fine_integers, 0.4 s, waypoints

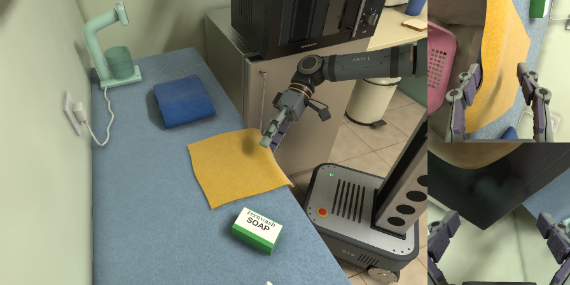R 665 -216 346, 12 0 -99, 0 100 0, 106. L 353 386 27, 20 83 -53, 12 51 85, 55. Camera 232 881 533, 36 -62 -70, -89 -45 -6
66471,-21624,34558,9,30240,44,10596,35347,38584,2705,3108,26282,14656,5472

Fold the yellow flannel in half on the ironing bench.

66412,-21613,34498,7,30239,48,10600,35346,38583,2705,2981,26332,14667,1476
